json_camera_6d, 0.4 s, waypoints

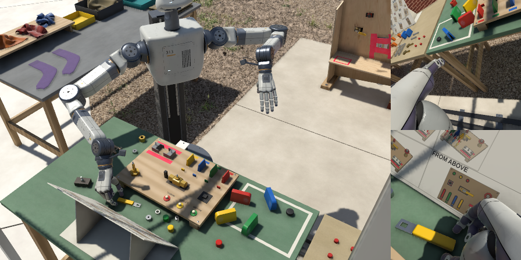R -319 284 1460, 40 77 50, -32 63 -71, 21, tips 16 21 124, 15 71 125, 6 43 71, -10 41 62, -22 40 56. L 314 -135 1685, 3 76 65, -1 -65 76, 96, tips 17 30 115, 27 -143 97, 4 -154 102, -18 -145 97, -38 -123 85. Base. Camera 2013, -3 -76 -65
{"right": {"position": [-0.319, 0.284, 1.460], "rotation": [0.857, -0.127, -0.500, -0.320, 0.628, -0.709], "gripper": 0.021, "thumb": [0.016, 0.021, 0.124], "index": [0.015, 0.071, 0.125], "middle": [0.006, 0.043, 0.071], "ring": [-0.010, 0.041, 0.062], "little": [-0.022, 0.040, 0.056]}, "left": {"position": [0.314, -0.135, 1.685], "rotation": [-1.000, 0.029, 0.012, -0.009, -0.649, 0.760], "gripper": 0.096, "thumb": [0.017, 0.030, 0.115], "index": [0.027, -0.143, 0.097], "middle": [0.004, -0.154, 0.102], "ring": [-0.018, -0.145, 0.097], "little": [-0.038, -0.123, 0.085]}, "base": [0.000, 0.000, 0.000]}

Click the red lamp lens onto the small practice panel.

{"right": {"position": [-0.320, 0.251, 1.430], "rotation": [0.857, -0.127, -0.499, -0.320, 0.629, -0.709], "gripper": 0.000, "thumb": [0.016, 0.032, 0.123], "index": [0.016, 0.062, 0.123], "middle": [0.006, 0.043, 0.072], "ring": [-0.010, 0.040, 0.064], "little": [-0.021, 0.039, 0.057]}, "left": {"position": [0.313, -0.134, 1.685], "rotation": [-1.000, 0.029, 0.012, -0.009, -0.650, 0.760], "gripper": 0.096, "thumb": [0.018, 0.032, 0.114], "index": [0.027, -0.143, 0.097], "middle": [0.004, -0.154, 0.102], "ring": [-0.018, -0.145, 0.097], "little": [-0.038, -0.124, 0.084]}, "base": [0.000, 0.000, 0.000]}
